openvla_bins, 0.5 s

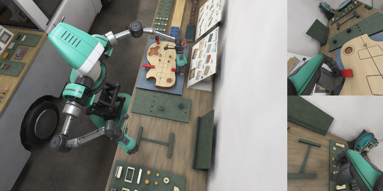R -68 294 1084, 8 42 90, 78 53 -32, 28, tips 15 25 124, 21 68 125, 4 69 125, -12 69 122, -27 71 109. L 272 -211 1425, 8 43 90, -16 -88 44, 28, tips 21 -26 124, 23 -69 125, 5 -68 125, -10 -43 56, -22 -42 50. Base. Camera 1303, -8 -43 -90

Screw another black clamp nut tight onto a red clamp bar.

128 128 128 128 128 128 75 128 128 128 128 128 128 128 128 128 128 128 128 128 128 128 129 128 128 131 138 150 34 125 129 129 128 128 128 128 127 129 128 128 128 128 128 128 128 128 128
